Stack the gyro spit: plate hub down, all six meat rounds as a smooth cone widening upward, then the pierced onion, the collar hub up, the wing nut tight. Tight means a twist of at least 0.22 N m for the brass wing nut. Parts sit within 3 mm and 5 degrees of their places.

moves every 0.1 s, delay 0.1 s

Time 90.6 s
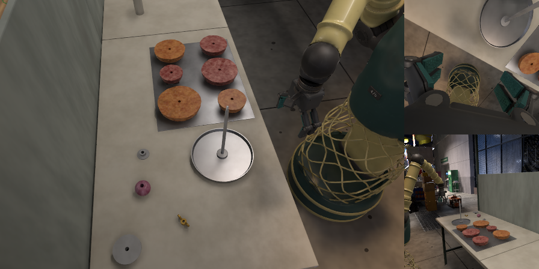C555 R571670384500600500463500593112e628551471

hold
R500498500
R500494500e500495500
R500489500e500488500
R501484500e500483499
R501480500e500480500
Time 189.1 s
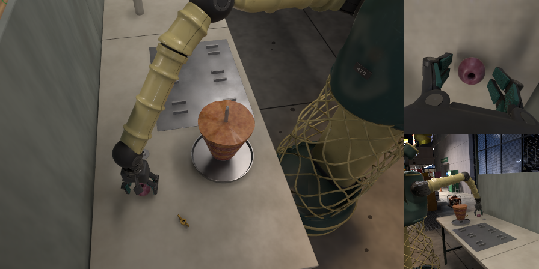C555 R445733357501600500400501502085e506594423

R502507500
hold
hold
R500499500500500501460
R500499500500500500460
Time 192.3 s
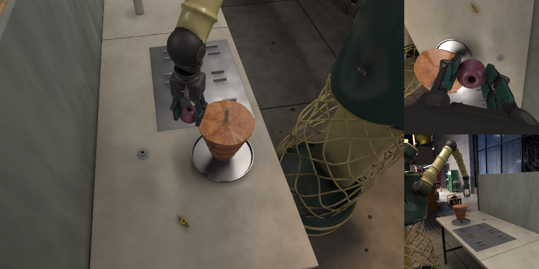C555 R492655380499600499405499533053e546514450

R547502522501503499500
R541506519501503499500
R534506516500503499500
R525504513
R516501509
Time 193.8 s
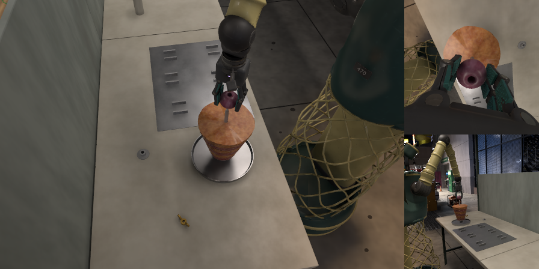C555 R520657394500600500408500539053e561504454

R501505499
R501506500
R501506500
R500504500
hold
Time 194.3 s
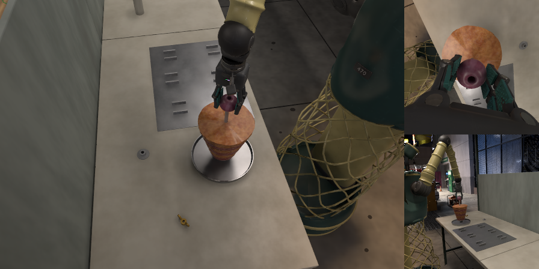C555 R520661394500600500408500539053e559505452

hold
hold
R501506499
R501514498
R500520498
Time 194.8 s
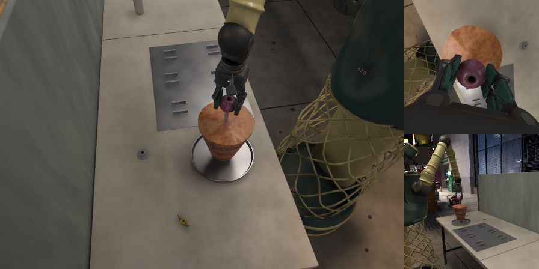C555 R520662394500600500408500539053e559506451

R499522498
R501525498
R501524498
R501520498
R501514498
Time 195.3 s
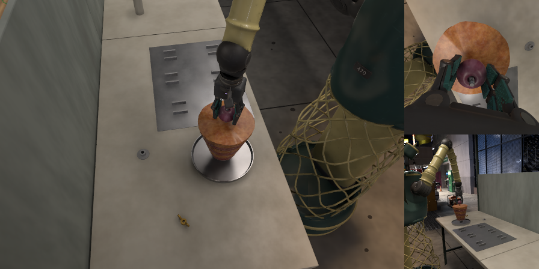C555 R519674394500600500408500539053e553512442

R501507499
hold
hold
hold
R500500500
hold
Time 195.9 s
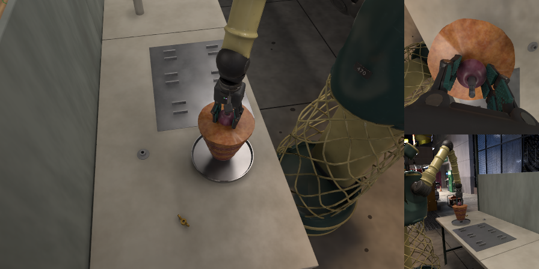C555 R519678394500600499408500539053e551514440

hold
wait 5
R500500500500500500522
hold
hold
hold
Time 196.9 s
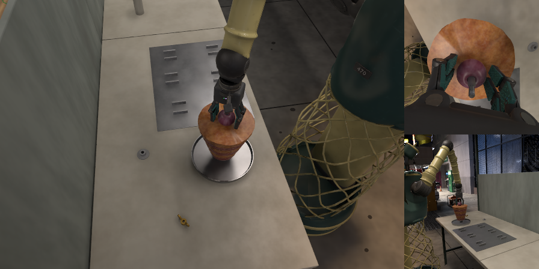C555 R519678394500600499408500539076e551514440

R501497500
R501487499
R501475499
R501463499
R501456499500501500471
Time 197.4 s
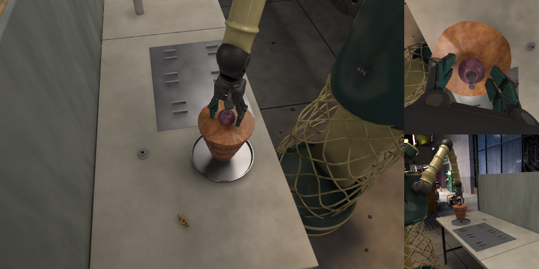C555 R519673393500600499408500539075e553511443

R498459499
R491469500501502500500
R479484500501506500500
R467496500500510499500
R457503501500513499500
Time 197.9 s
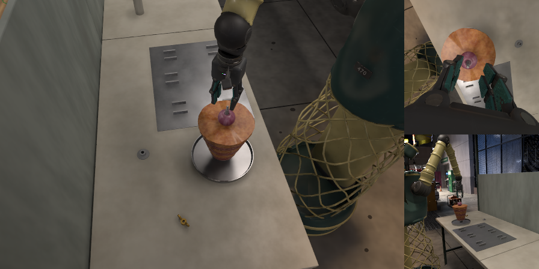C555 R515654393499600500410500544046e561503454

R451507503500515500500
R448508503500516501500
R448509502500516501500
R447510502500516501500
R447512503500516501500
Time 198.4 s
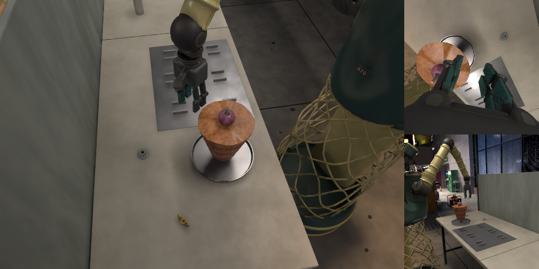C555 R489658394500600500426501567046e549512451

R450517503500515501500
R454524503500514501500
R460531502500512501500
R465536502500510501500
R471542502500508501500
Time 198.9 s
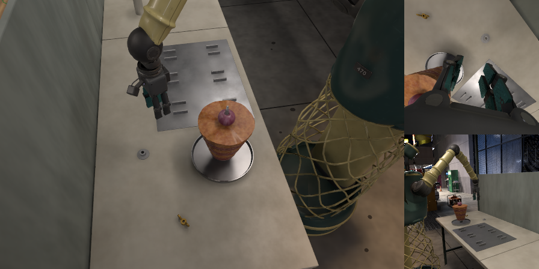C555 R462669396501600500447501584046e533527444

R476546501500506501500
R480549500500505501500e474538491
R482549499500504501500
R482549498500504501500
R483549497500504501500
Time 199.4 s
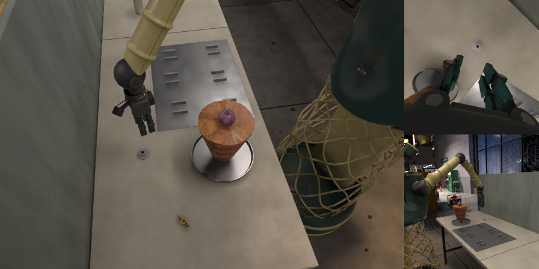C555 R448694397501600500457500590046e519548438

R485550500499503501500
R488549503499503501500
R493545503
R497539500500501501500
R499529498
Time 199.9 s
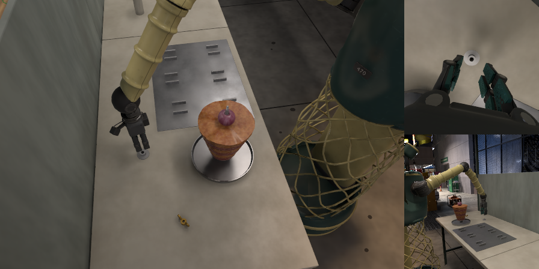C555 R441720398501600500463500593046e508570434

R499518498
R500507499
R501502500
hold
hold
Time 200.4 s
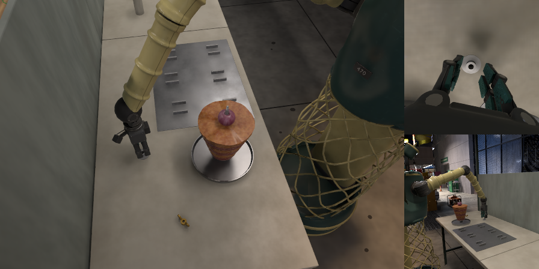C555 R440729397500600500463500593046e506578432

R500506500
R500513500
R501515499
R501512499
R501507500
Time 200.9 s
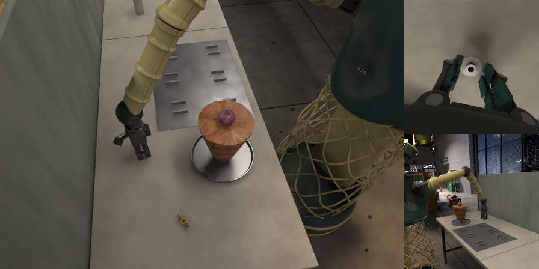C555 R440734397500600500463500593046e506581431

hold
hold
R501499500500500500460
R501499500500500500460
R500500500500500500460
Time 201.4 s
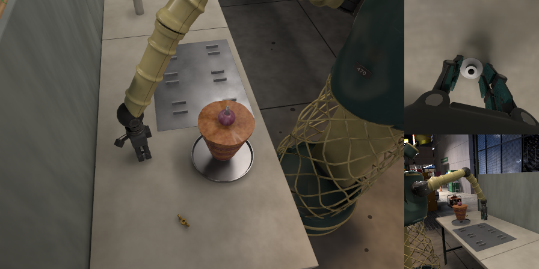C555 R440736397500600500463500593043e505582431

R500500500500500500477
hold
hold
R500489499
R501477499500499500500
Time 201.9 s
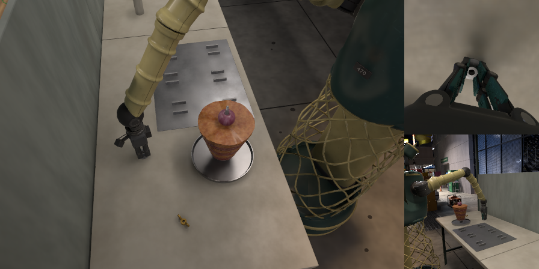C555 R440735397500600500463500593019e505582431

R505465500500497500500
R511458501500494500500
R516452500500490500500
R521452499500486499500
R523452498500484499500
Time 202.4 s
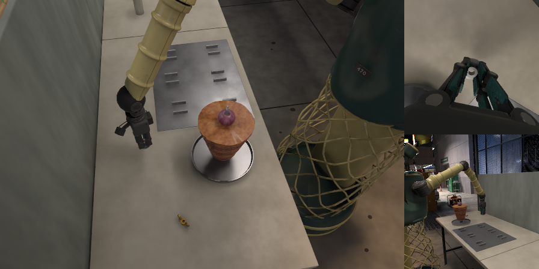C555 R445714397499600499452500588019e510565434

R524454498501484499500
R525455498501483499500
R526456499500483500500
R526456500500483500500
R526455500501483499500e520466522
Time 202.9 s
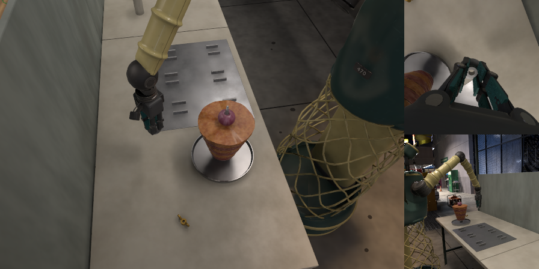C555 R459689396499600499427500568019e521542442

R526456500501484499500
R527456500500483499500
R529457499500483499500
R530459497500483499500
R535464497501483499500
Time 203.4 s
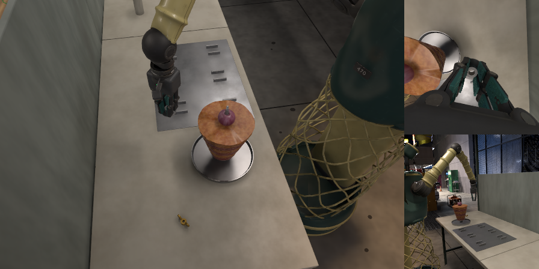C555 R474665396499600499409500542019e534524454

R541470497501484499500
R546480496500485500500
R549489495500487500500
R550497495500489499500
R549502495500490499500
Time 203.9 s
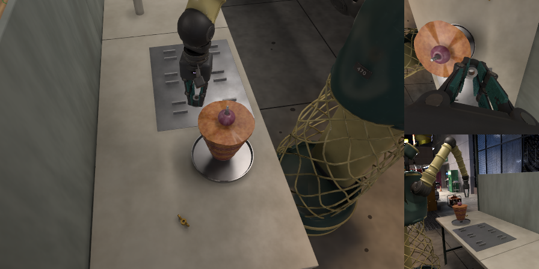C555 R498654394499600500401499515019e548511462

R544505498500492499500
R537506500500493499500
R527505501500495499500
R517503500500497500500
R509501500
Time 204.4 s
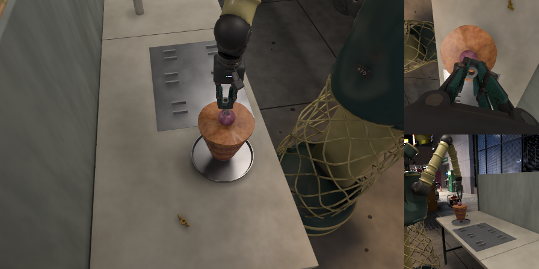C555 R518656394500600500400500502019e555506460

hold
hold
hold
hold
R500500499
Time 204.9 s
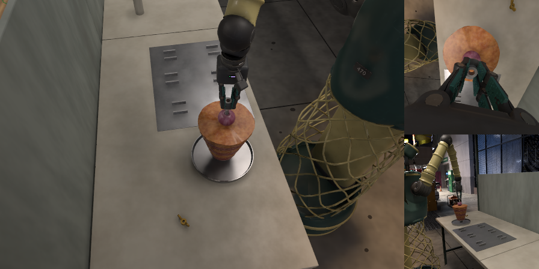C555 R519657394500600500400500502019e557505460

R500503500
R500505500
R500506500
R500505500
R500505500
